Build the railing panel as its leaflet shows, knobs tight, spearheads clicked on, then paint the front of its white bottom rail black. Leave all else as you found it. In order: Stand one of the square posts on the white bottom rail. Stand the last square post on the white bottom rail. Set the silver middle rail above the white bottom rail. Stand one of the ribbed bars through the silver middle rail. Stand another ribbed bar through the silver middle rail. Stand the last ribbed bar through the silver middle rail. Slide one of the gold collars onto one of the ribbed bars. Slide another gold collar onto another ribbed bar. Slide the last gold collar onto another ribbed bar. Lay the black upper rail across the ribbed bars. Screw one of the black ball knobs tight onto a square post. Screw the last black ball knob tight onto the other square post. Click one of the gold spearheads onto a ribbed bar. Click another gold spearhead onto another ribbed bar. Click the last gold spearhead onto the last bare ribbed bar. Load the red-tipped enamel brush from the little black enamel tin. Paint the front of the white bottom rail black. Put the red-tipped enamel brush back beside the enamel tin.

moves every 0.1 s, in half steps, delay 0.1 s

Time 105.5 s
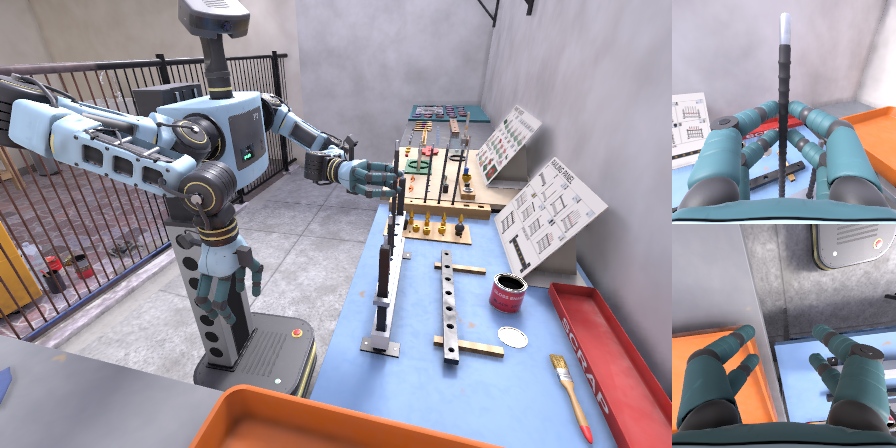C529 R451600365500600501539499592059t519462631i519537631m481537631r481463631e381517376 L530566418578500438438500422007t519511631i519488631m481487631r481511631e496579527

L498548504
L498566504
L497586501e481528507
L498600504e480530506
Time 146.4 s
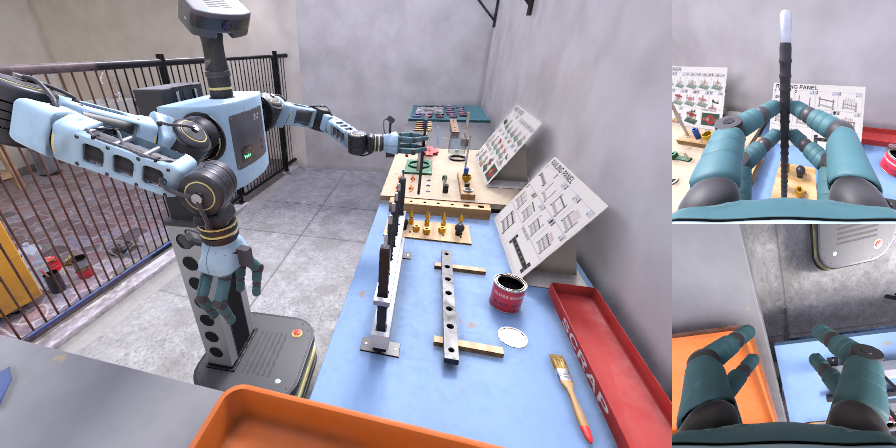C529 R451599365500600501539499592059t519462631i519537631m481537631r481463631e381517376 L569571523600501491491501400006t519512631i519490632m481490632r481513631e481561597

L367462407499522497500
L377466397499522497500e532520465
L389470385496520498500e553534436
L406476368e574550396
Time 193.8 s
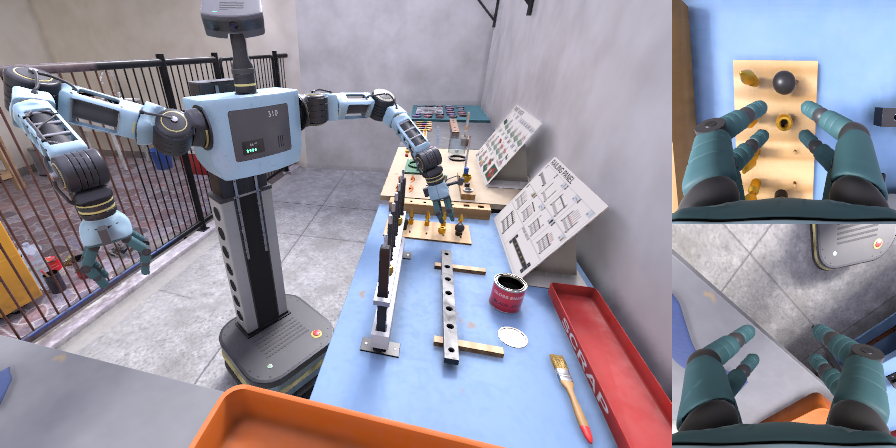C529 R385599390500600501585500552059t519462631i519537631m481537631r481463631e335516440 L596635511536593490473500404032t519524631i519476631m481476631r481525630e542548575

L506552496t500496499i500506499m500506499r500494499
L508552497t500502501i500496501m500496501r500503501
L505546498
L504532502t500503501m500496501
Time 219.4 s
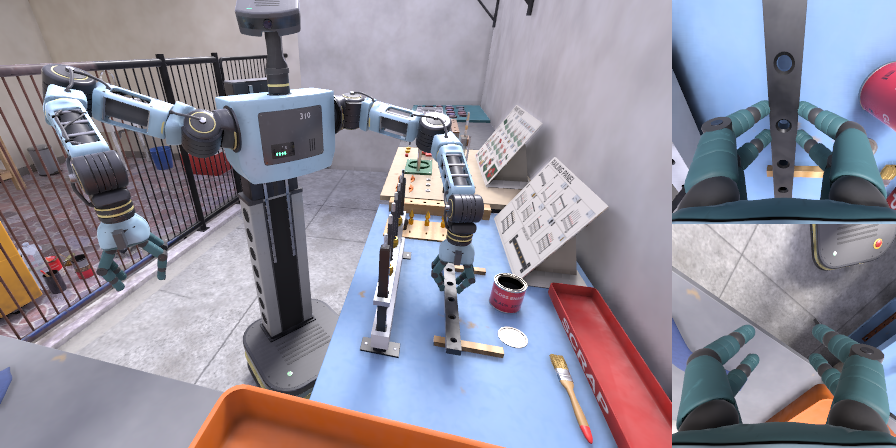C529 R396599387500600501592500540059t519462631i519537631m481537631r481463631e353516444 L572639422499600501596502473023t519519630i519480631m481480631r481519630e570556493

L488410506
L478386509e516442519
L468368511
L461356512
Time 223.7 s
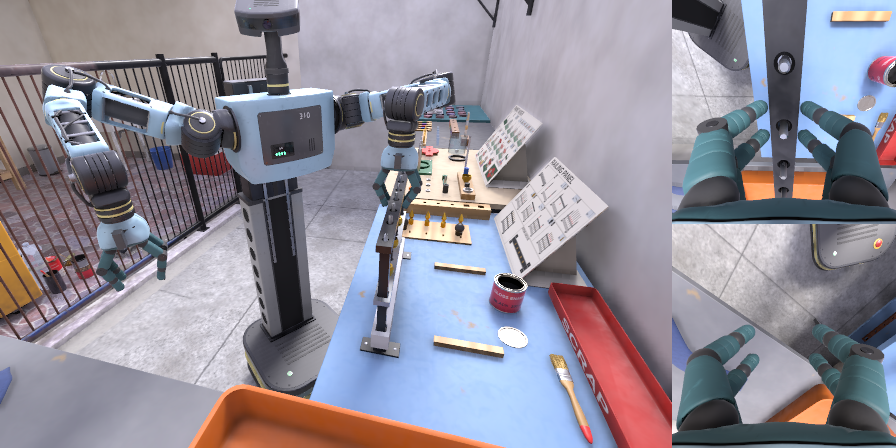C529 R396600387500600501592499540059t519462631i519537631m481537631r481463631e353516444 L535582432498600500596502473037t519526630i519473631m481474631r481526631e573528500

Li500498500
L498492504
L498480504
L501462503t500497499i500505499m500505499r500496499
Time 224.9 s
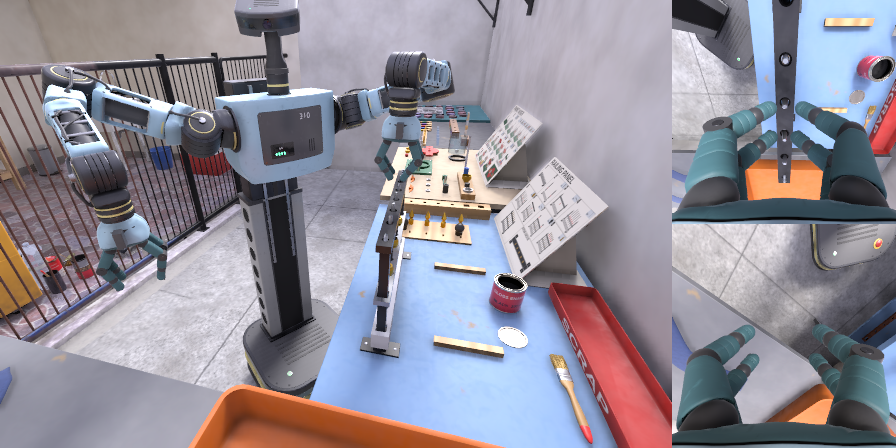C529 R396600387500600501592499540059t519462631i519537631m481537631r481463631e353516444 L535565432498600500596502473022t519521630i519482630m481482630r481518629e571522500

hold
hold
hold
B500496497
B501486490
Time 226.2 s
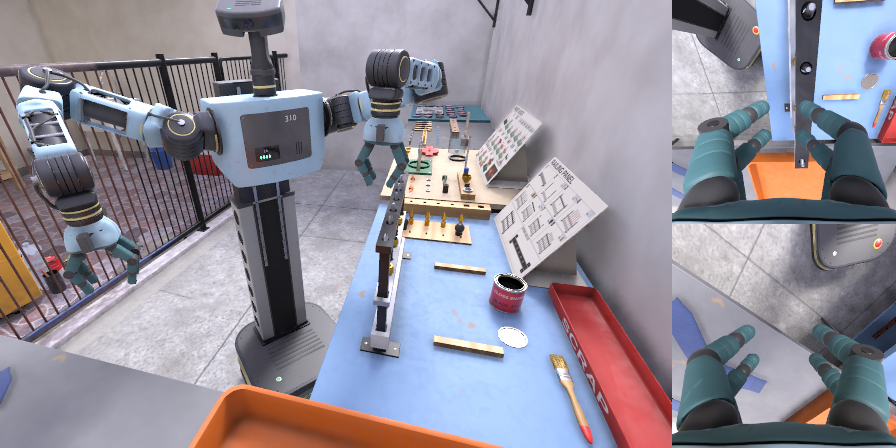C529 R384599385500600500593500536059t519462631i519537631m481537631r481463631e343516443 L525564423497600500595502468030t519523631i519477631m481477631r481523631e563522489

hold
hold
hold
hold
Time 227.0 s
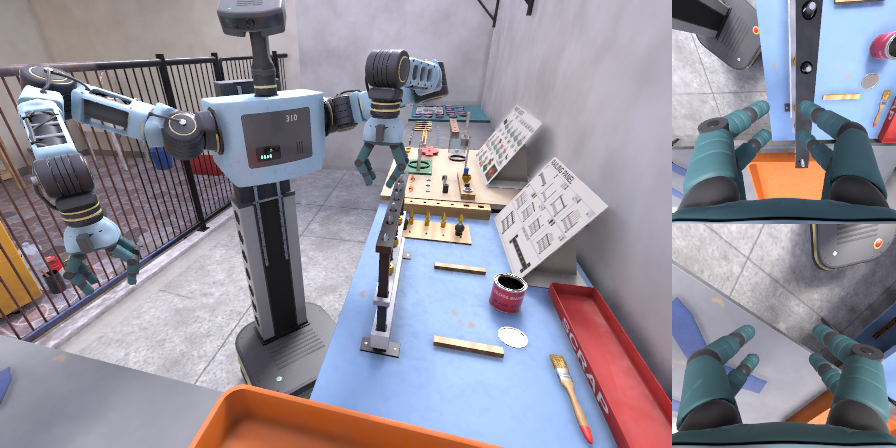C529 R383599384500600501593500536059t519462631i519537631m481537631r481463631e343517443 L524564423498600500595502468030t519523631i519477631m481477631r481523631e562522488

L533508529
L556516549
L579522567500498500500t500499500i500501500m500501500r500499500
L600528583
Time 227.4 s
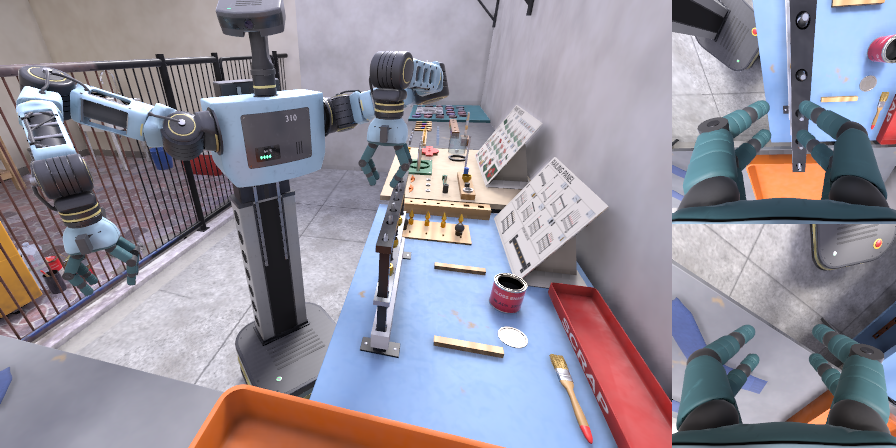C529 R383600384500600501593499536059t519462631i519537631m481537631r481463631e343516443 L527565425498600500595502468030t519523631i519477631m481477631r481523631e565523492

L614532595t500499500
L622536601501498498500
L625538604t500499500i500501500m500501500r500499500
L624540608
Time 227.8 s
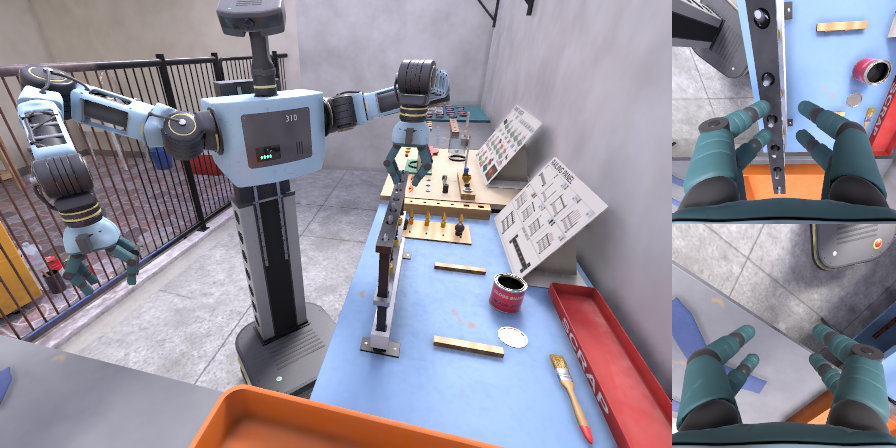C529 R383599384500600501593499536059t519462631i519537631m481537631r481463631e343517443 L544570438498600499595502469028t519522631i519478631m481478631r481522631e571529509

L622542612501498498500t500499500i500501500m500501500r500499500
L610550617
L593562625502496496500
L566574631
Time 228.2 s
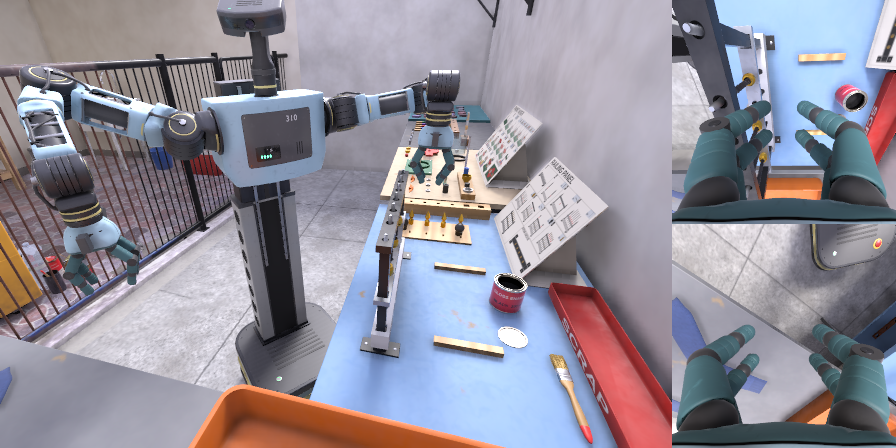C529 R383599384500600501593499536059t519462631i519537631m481537631r481463631e343517443 L562577455498600499595502470026t519521631i519479631m481479631r481521631e572537530

L537586635
L509592635
L490598633503498499500e420546626
L477600631
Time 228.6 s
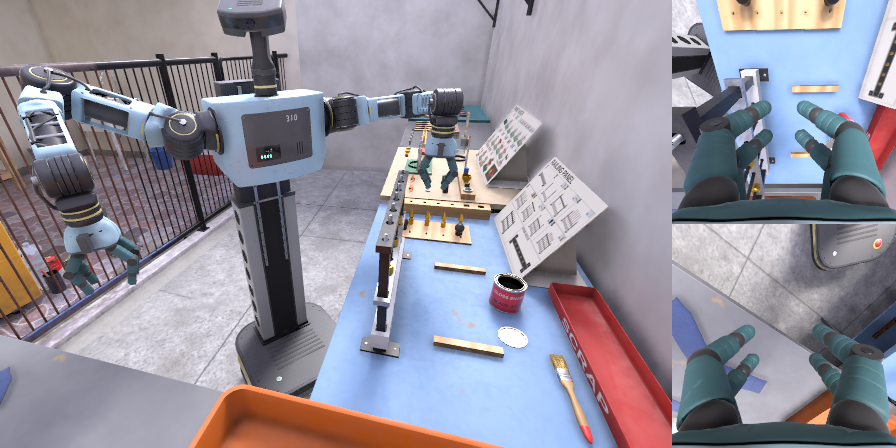C529 R383599384500600501593499536059t519462631i519537631m481537631r481463631e343517443 L571589475499600499596501471026t519521631i519479631m481479631r481521631e565544551

L471600630501498498500
L467602628
L467600628501498498500e372516596
L467600628e370502582
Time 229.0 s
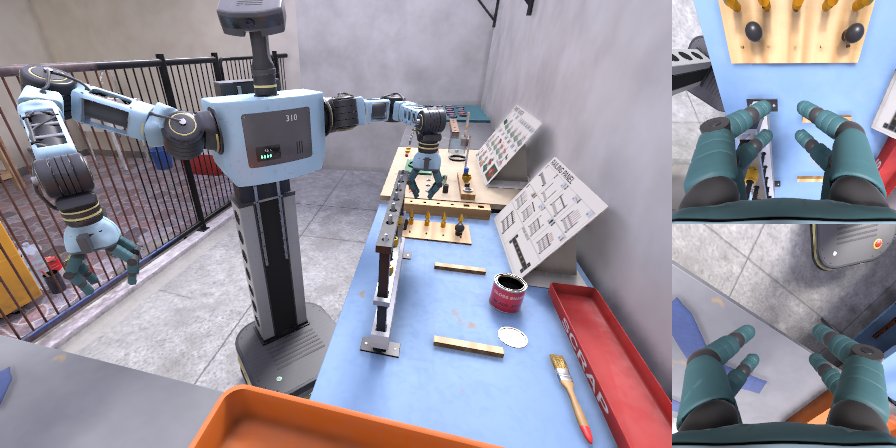C529 R383599384500600501593500536059t519462631i519537631m481537631r481463631e343517442 L568603493500600499596500472026t519521631i519479631m481479631r481521631e549550570

L469598625e372494567
L471596611502498501500e397482548
L477590591e435460529
L484578561e480456510
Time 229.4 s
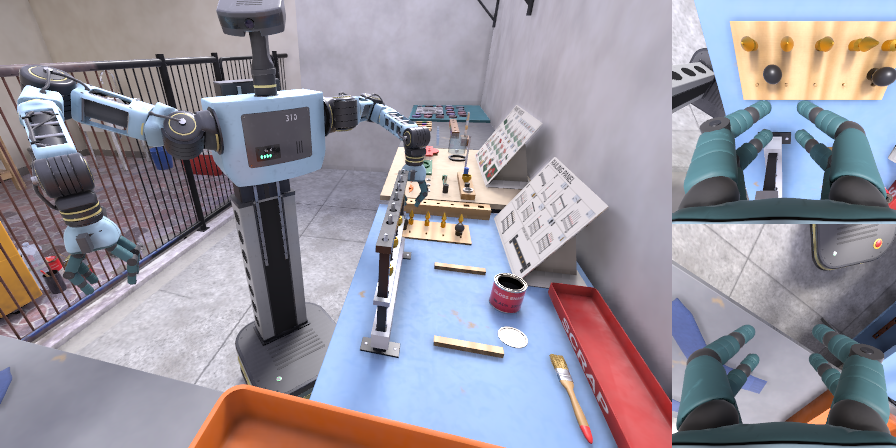C529 R383599384500600501593499536059t519462631i519537631m481537631r481463631e343517442 L563621514500600499596500473026t519521631i519479631m481479631r481521631e530550581

L492562536e507458499
L497540516501500498500e516472494
L499522506e513482495
hold
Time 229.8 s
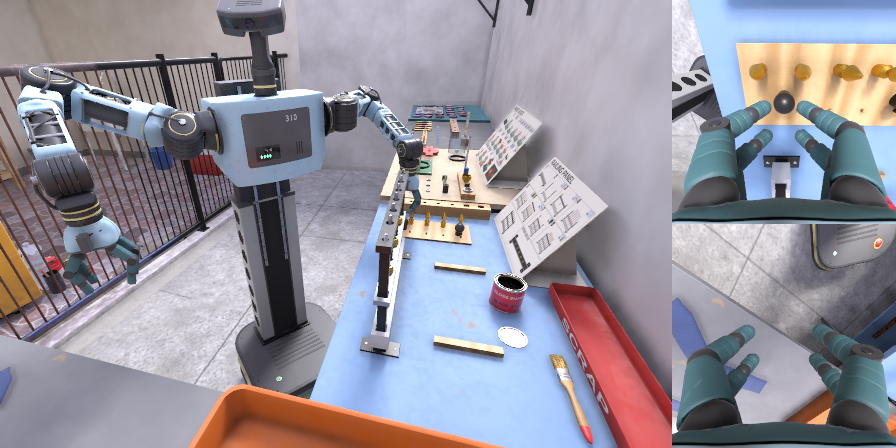C529 R383599384500600501593500536059t519462631i519537631m481537631r481463631e343517442 L561632522499600500596500473026t519521631i519479631m481479631r481521631e528544582

hold
hold
hold
hold
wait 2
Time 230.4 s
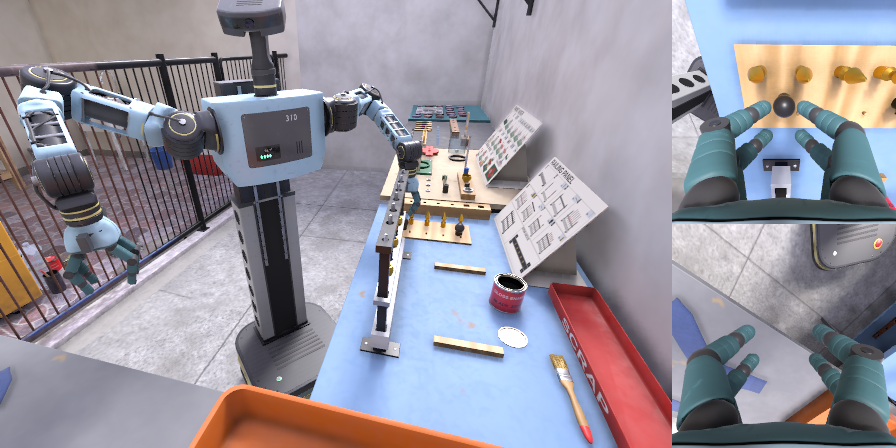C529 R383599384500600501593500536059t519462631i519537631m481537631r481463631e343517442 L561633522500600500596500473026t519521631i519479631m481479631r481521631e529543582

L499500497
hold
hold
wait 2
L500514500
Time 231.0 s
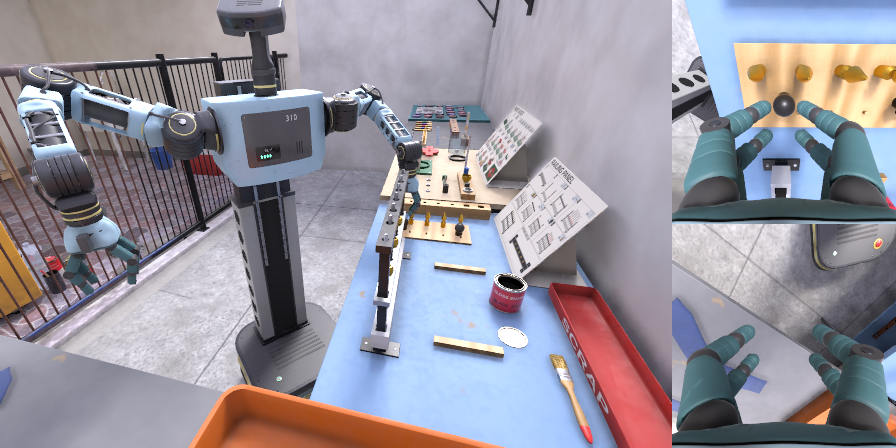C529 R383599384500600501593500536059t519462631i519537631m481537631r481463631e343517442 L561633522500600500596500473026t519521631i519479631m481479631r481521631e529543582

L500528500
L501544498500498500500
L501554498
Re499500502 L500558500e531518486
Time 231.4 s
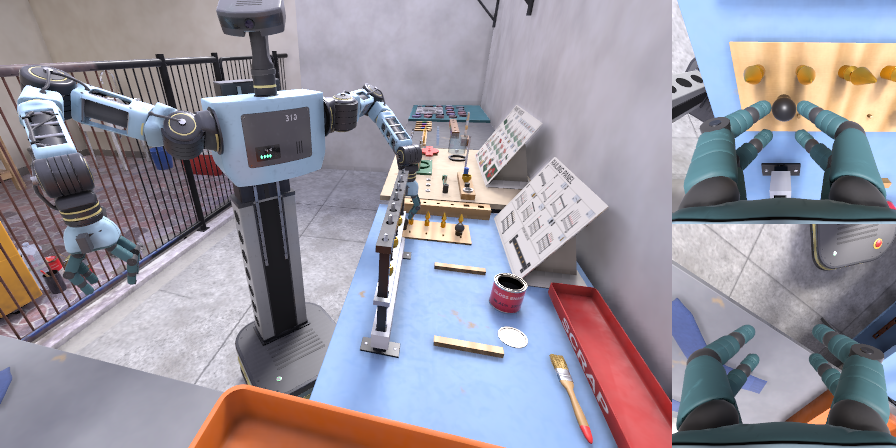C529 R383599384500600501593499536059t519462631i519537631m481537631r481463631e343517442 L561637522500600500596500473026t519521631i519479631m481479631r481521631e531544581

L500554500
L500548500
L500540500e529504485
hold
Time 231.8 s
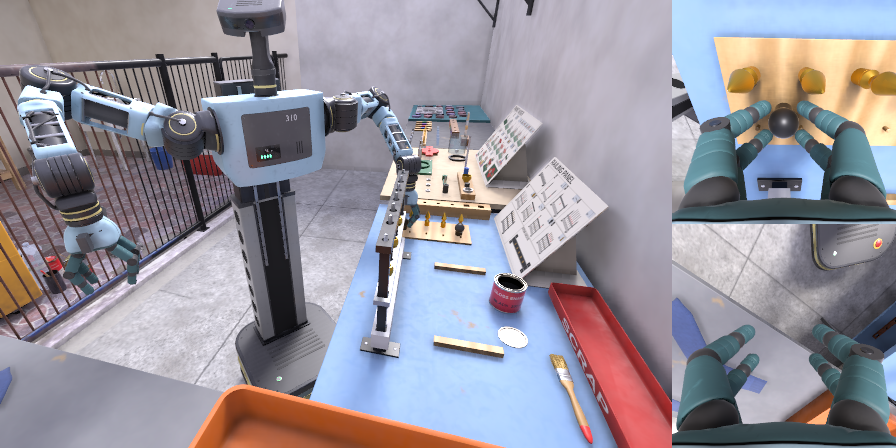C529 R383599384500600501593500536059t519462631i519537631m481537631r481463631e343517442 L561646522500600500597500474026t519521631i519479631m481479631r481521631e536546579

L499514502
Lt500495500i500504500m500504500r500497501
hold
Lt500495500i500504500m500505500
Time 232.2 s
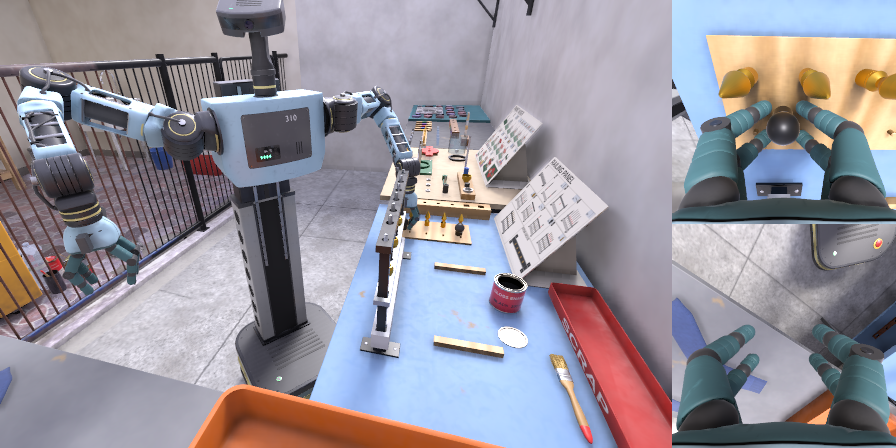C529 R383599384500600501593499536059t519462631i519537631m481537631r481463631e343517443 L561647522501600499597499474022t519519631i519481631m481481631r481520630e538546578

Lt500495500i500504500m500504500r500496500
Lt500495500i500504500m500504500r500496500
Lt500495500i500504500m500504500
Li500504500m500504500
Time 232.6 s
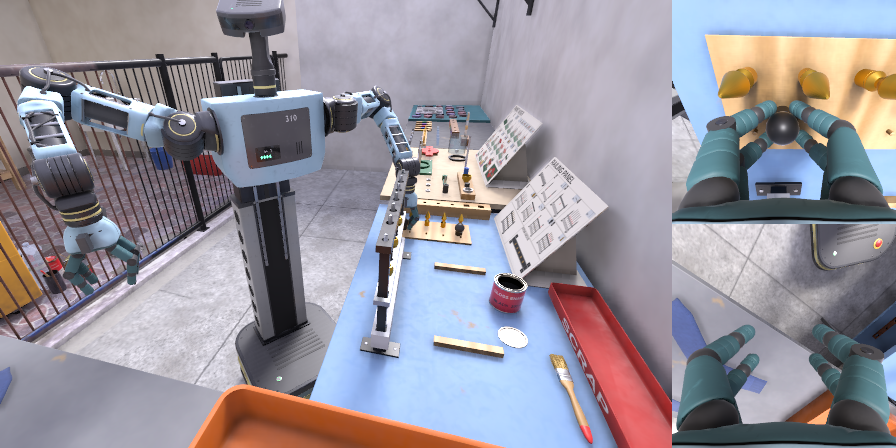C529 R383599384500600501593499536059t519462631i519537631m481537631r481463631e343517443 L561647522501600499597499474011t519512631i519485631m481486631r481520631e538546578

Li500504500m500504500
hold
Lt500496498i500504498m500504498r500495499
Lt500488494i500516492m500515492r500482493
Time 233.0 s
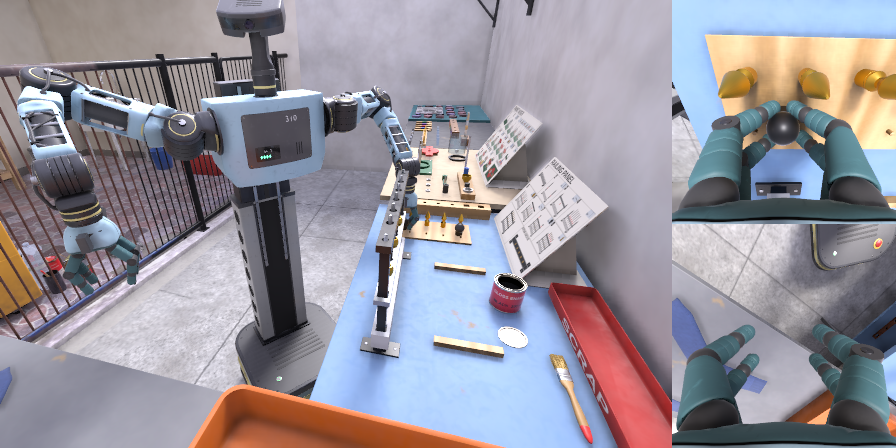C529 R383599384500600501593499536059t519462631i519537631m481537631r481463631e343517443 L561647522501600499597499474005t519510631i519488631m481489631r481520631e538546578

Lt500481490i500526485m500525485r500471487
L500502500m500523486
L500486500t500486493i500520488m500517490r500484492
L500474500t500487494i500519489m500516491r500486493
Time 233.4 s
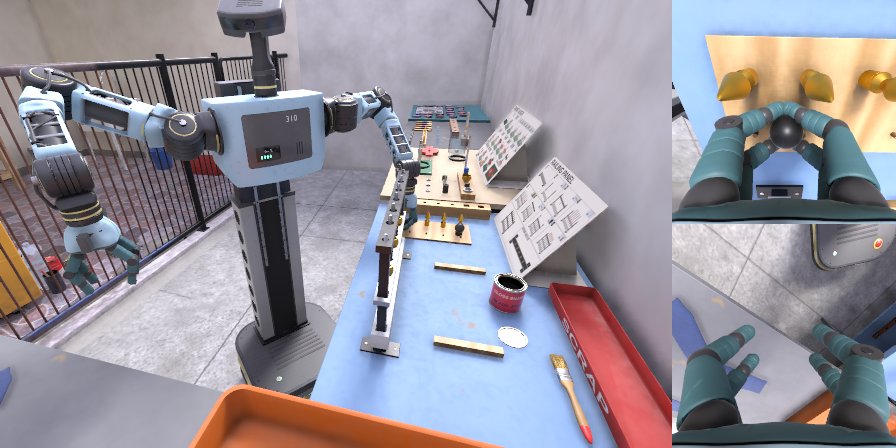C529 R383599384500600501593500536059t519462631i519537631m481537631r481463631e343517443 L561648522500600500597500474000t519505629i519494628m481497627r481508627e538546577

L498456499t500488494i500517490m500514492r500487494
L500446500t500489495i500517492m500513493r500488495
L500446500i500516492r500489495
L500454500t500490495i500515492m500512494r500490495
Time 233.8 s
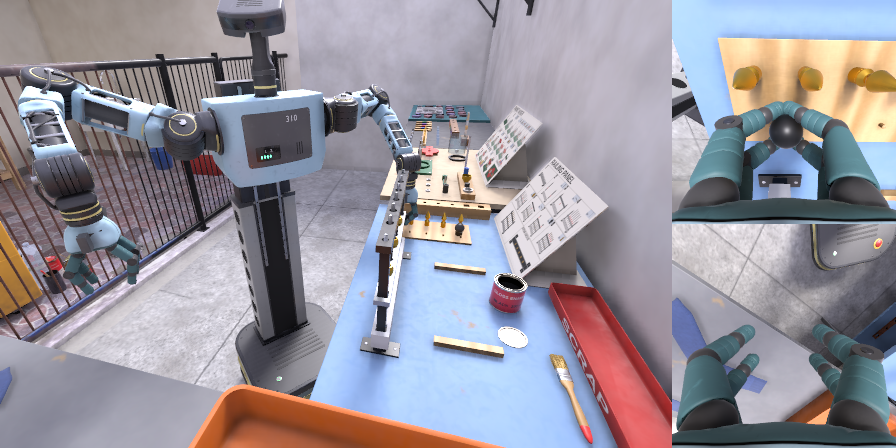C529 R383599384500600501593500536059t519462631i519537631m481537631r481463631e343517443 L561642522500600500597500474000t519505629i519494629m481497627r481508628e536544579

L499470502t499491496i500513494m500510496r500492497
Lt499493497i500510495m500507497r500495498
Lt500494498i500508497m500506498r500496499
Lt500495498i500506497m500504498r500498499
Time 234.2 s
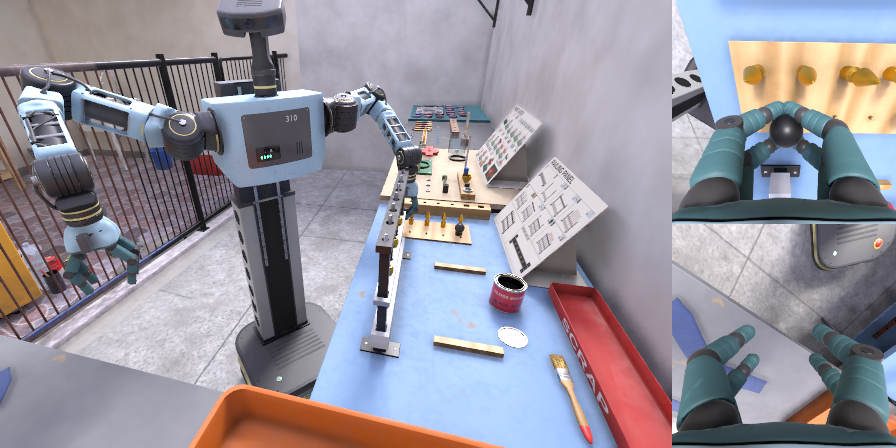C529 R383599384500600501593500536059t519462631i519537631m481537631r481463631e343517443 L561637522500600500597500474000t519505629i519494629m481497628r481509628e533542580

Lt500496499i500504498m500502499r500499500
Lt500497499i500503499m500501500r500501500
Lt500498500i500502500m500499501r500503501
Lt500499500i500501500m500498501r500503501
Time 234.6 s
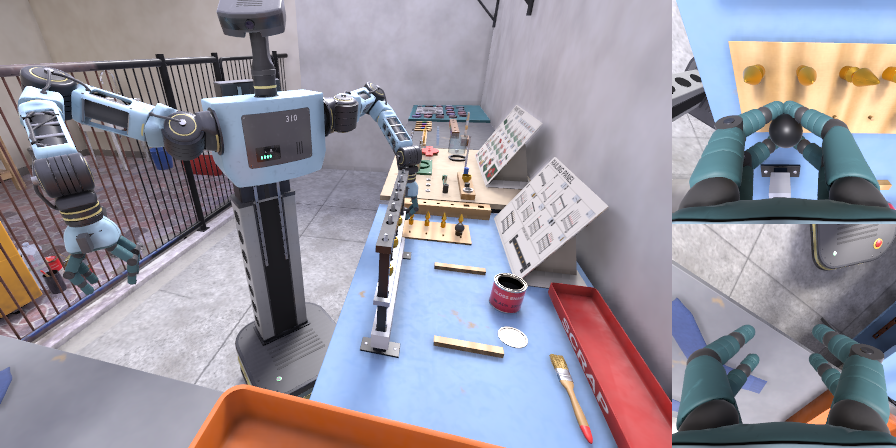C529 R383599384500600501593500536059t519462631i519537631m481537631r481463631e343517443 L561637522500600500597500474000t519506630i519493629m481496629r481510629e532542580

L501496498t500502500i500501500m500498501r500504501
L501482498t500502500i500501500m500498501r500503501
L502462492t500498500i500500501e483502507
L503440475500494500500
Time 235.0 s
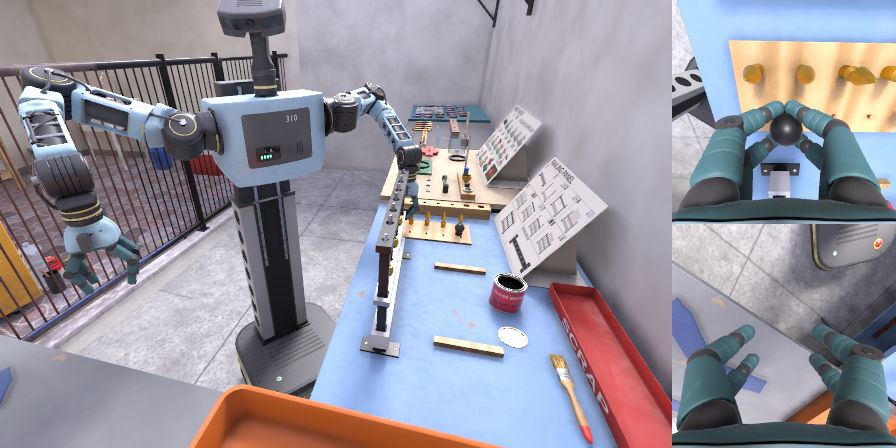C529 R383599384500600501593500536059t519462631i519537631m481537631r481463631e343517443 L561636522500600500597500474000t519508631i519493630m481493630r481514630e532542580

L504424449500490500500
L508418419499482502500t500499500
L512414392499476502500i500500499
L514412374499472502500r500501500e602528440
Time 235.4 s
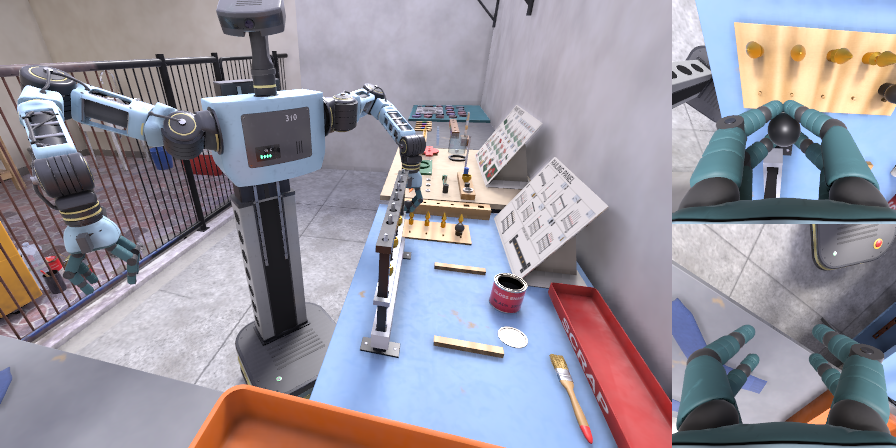C529 R383599384500600501593500536059t519462631i519537631m481537631r481463631e343517442 L562625513500600500598500480000t519506631i519491631m481492631r481514630e533543580

L516410366500470500500
L515408363500470500500
L515408363500470500500r500501501
L513408362500470500500
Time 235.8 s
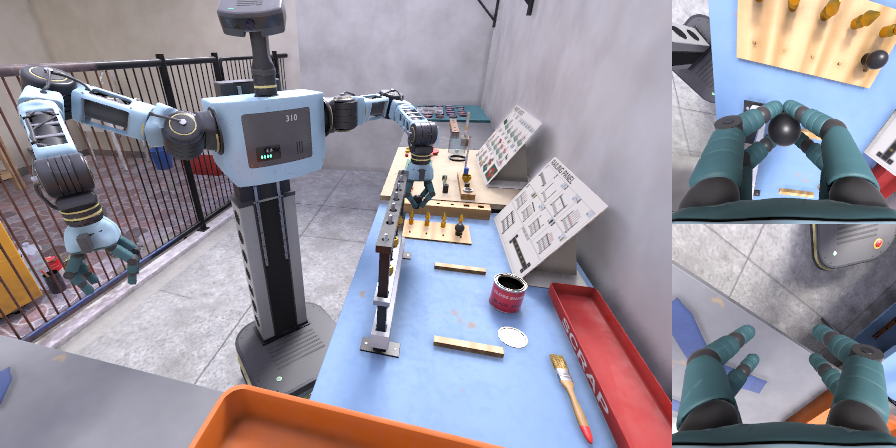C529 R383599384500600501593500536059t519462631i519537631m481537631r481463631e343517442 L564611493500600500600500496000t519506631i519491631m481492631r481515630e549546570

L511408361498470499500
L511408361498470499500
L511408361498470499500
L507410361497468501500
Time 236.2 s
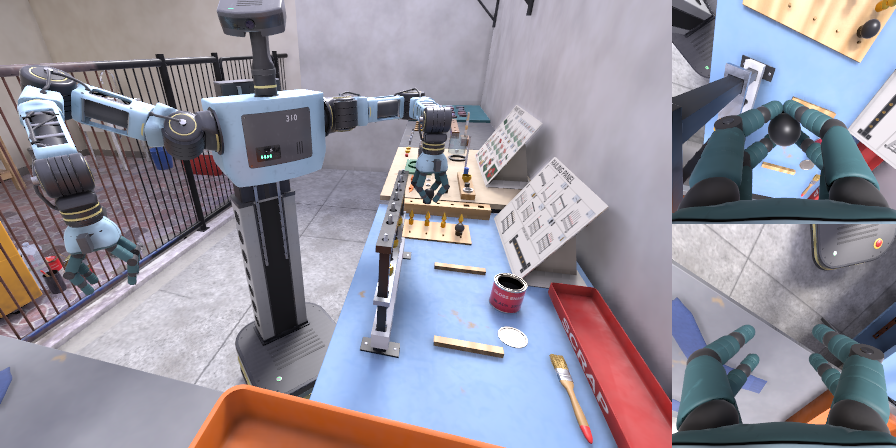C529 R383599384500600501593500536059t519462631i519537631m481537631r481463631e343517443 L567597471500600501599500512000t519506631i519491631m481492631r481516631e565545550

L498414361497468501500e538464356
L481420360498468499500e524458356
L464430358498468499500e511456352
L445442361498468499500e497458352
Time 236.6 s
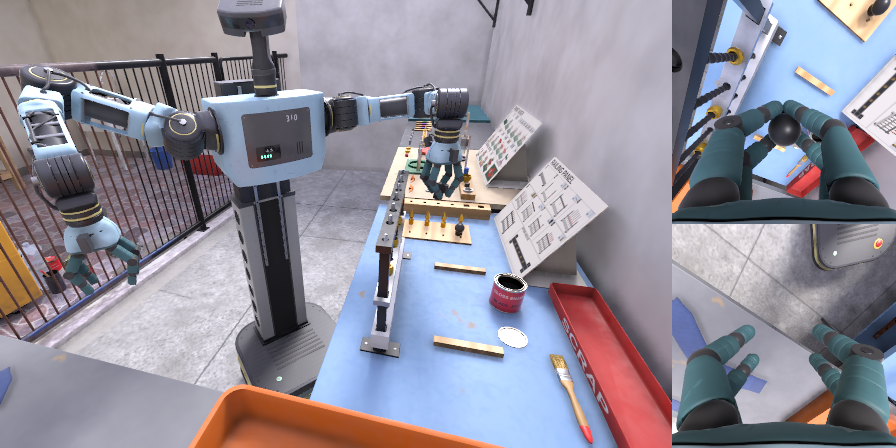C529 R383599384500600501593500536059t519462631i519537631m481537631r481463631e343516443 L567585452499600501596501527000t519506631i519491631m481492631r481516631e572540528

L426452363498468499500
L413462367498468499500
L402470371498468499500
L399474374496470498500
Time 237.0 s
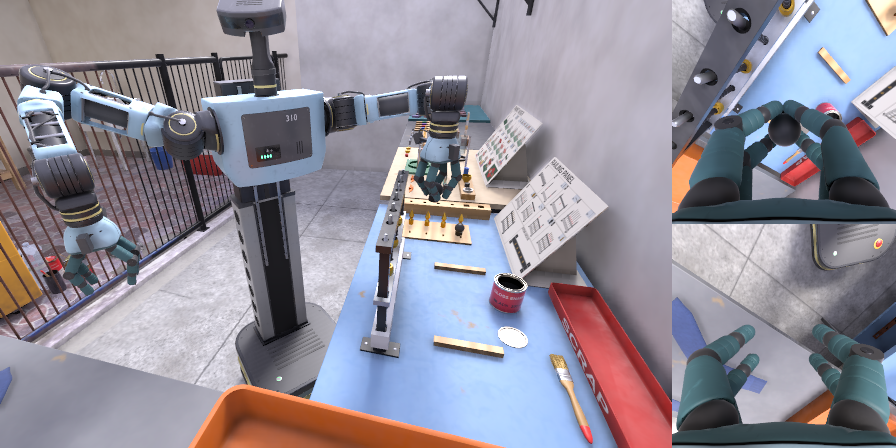C529 R383599384500600501593500536059t519462631i519537631m481537631r481463631e343516443 L556576428499600501589500545000t519506631i519491631m481492631r481516631e571534504

L399476374496470498500
L398478376496470498500
L398478376498470499500
L400478379497470501500
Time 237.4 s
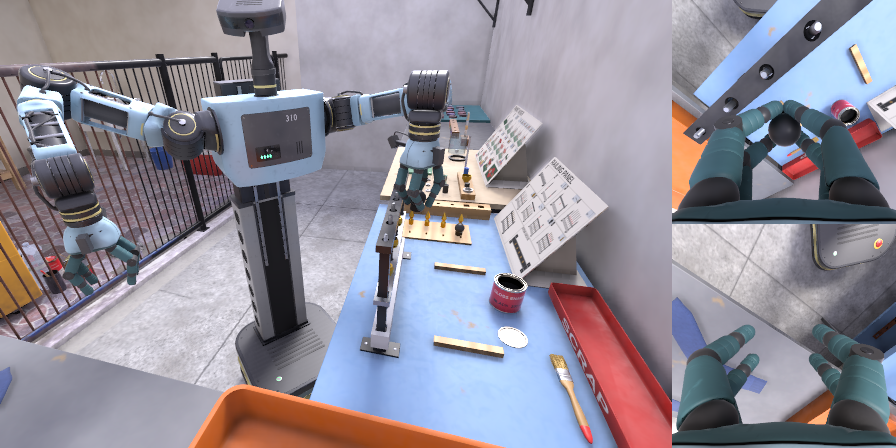C529 R383599384500600501593500536059t519462631i519537631m481537631r481463631e343516443 L542573410500600501582499557000t519506631i519491631m481492631r481516631e562530483

L406480386497472501500
L421484405496476500500
L439492424496480498500
L460506450
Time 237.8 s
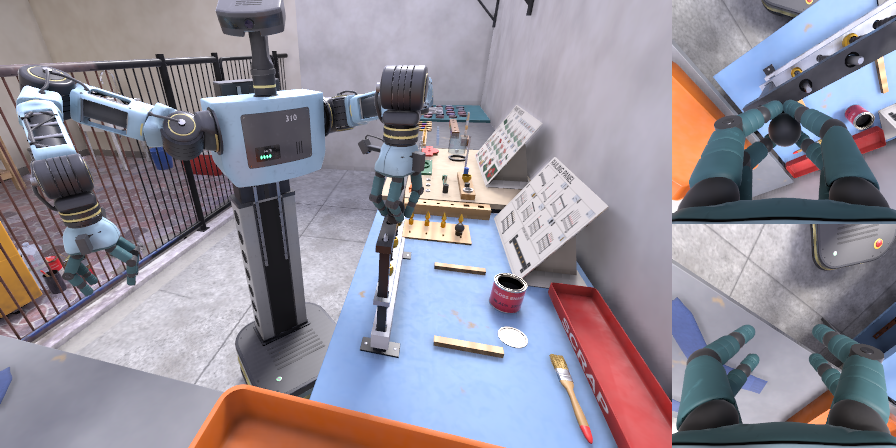C529 R383600384500600501593500536059t519462631i519537631m481537631r481463631e343516443 L527570392499600502572499569000t519506631i519491631m481492631r481516631e545528465

L478518472496492498500
L491520487
hold
hold
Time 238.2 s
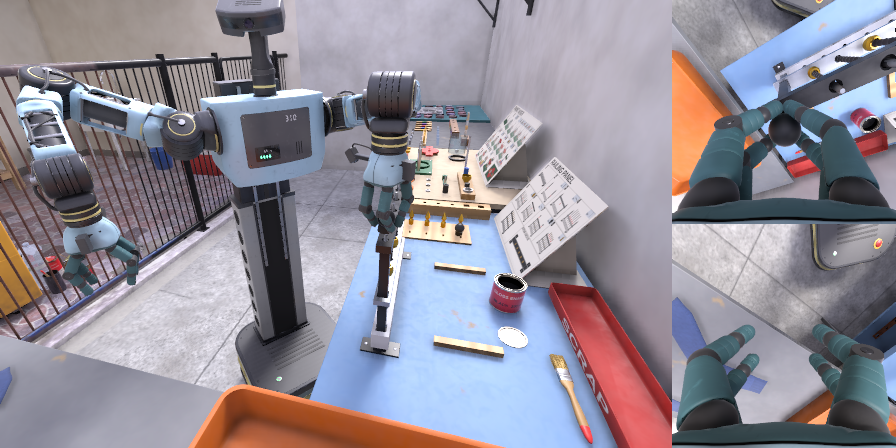C529 R383600384500600501593500536059t519462631i519537631m481537631r481463631e343516443 L521571385500600501568499573000t519506631i519491631m481492631r481516631e537529459

hold
hold
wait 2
L504498506
L503498508
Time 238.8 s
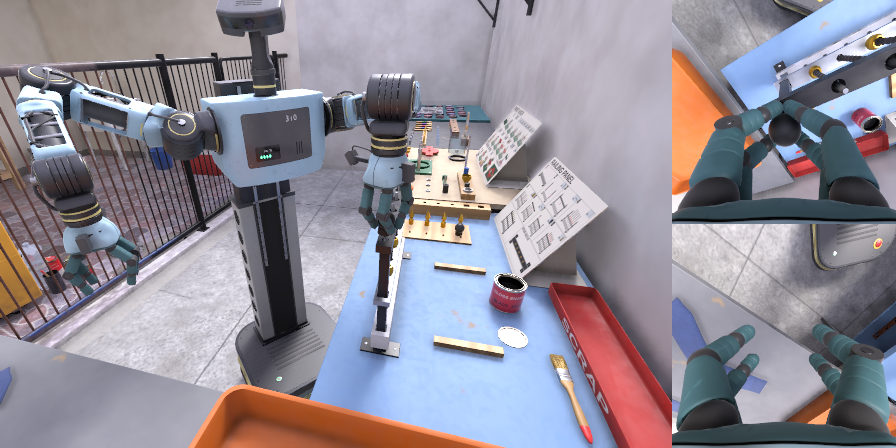C529 R383599384500600501593499536059t519462631i519537631m481537631r481463631e343516443 L521572384500600500568500574000t519506631i519491631m481492631r481516631e537529459

hold
hold
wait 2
L502506505
L502514505
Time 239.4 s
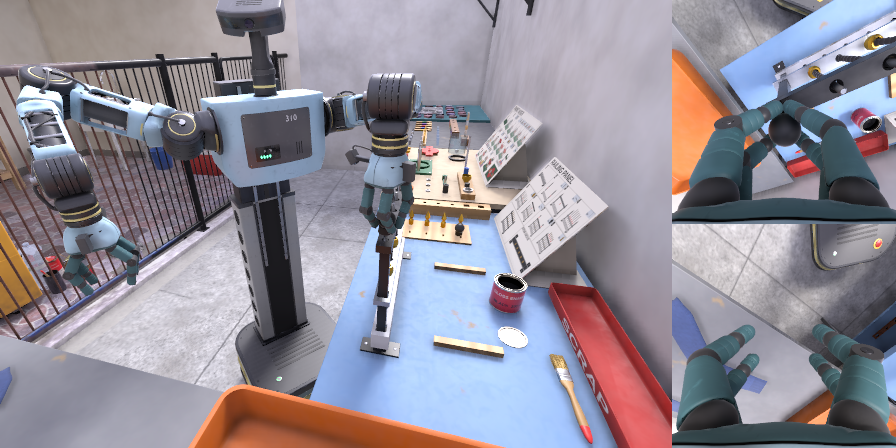C529 R383600384500600501593499536059t519462631i519537631m481537631r481463631e343516443 L521572385500600500568500574000t519506631i519491631m481492631r481516631e537529459

L502520505
L502520505
Lt500503499m500499500r500499500
L501508503t500504500i500499501r500494500
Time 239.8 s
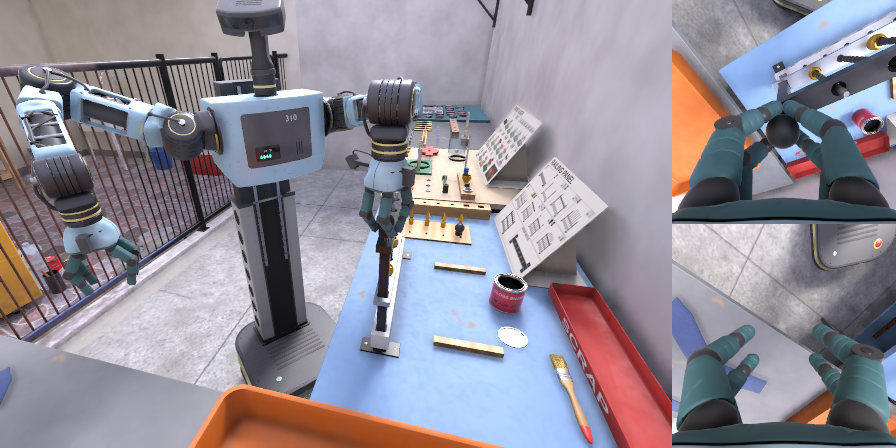C529 R383599384500600501593499536059t519462631i519537631m481537631r481463631e343516443 L522575385500600500568500574000t519506631i519491631m481492631r481516631e538530459

Lm500498501
Lm500499500
Lm500499500
hold
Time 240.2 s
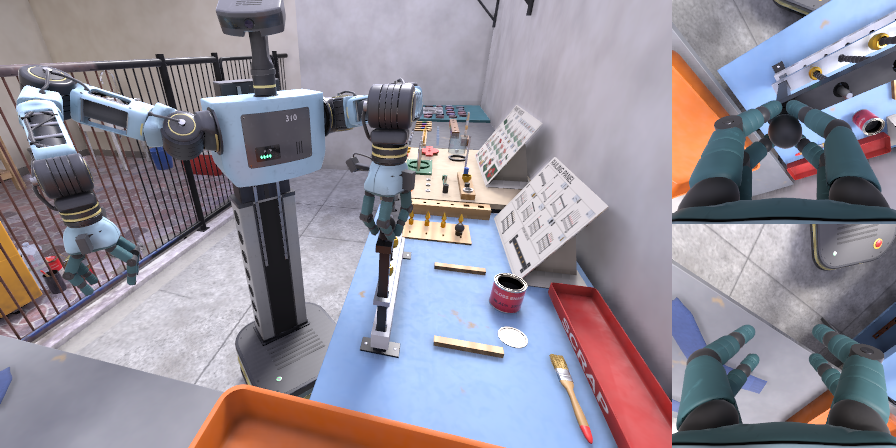C529 R383600384500600501593499536059t519462631i519537631m481537631r481463631e343516443 L522576385500600500568500574004t519510631i519490631m481491631r481511631e538530459

Lt500506500i500495500m500494500r500505500
L502492505t500511500i500489500m500489500r500511500
L502486505
L500478504
L500476504
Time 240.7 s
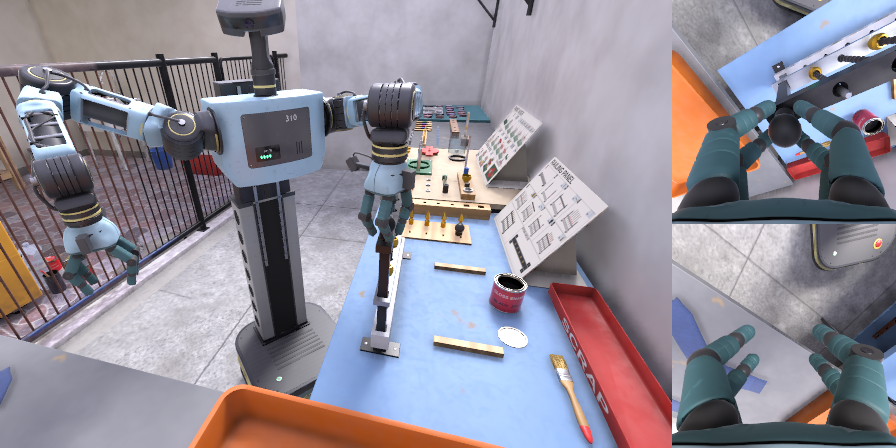C529 R383600384500600501593499536059t519462631i519537631m481537631r481463631e343516443 L522575385500600500568500574021t519519631i519482632m481482631r481518631e539530460

L500480504
hold
hold
L501498503
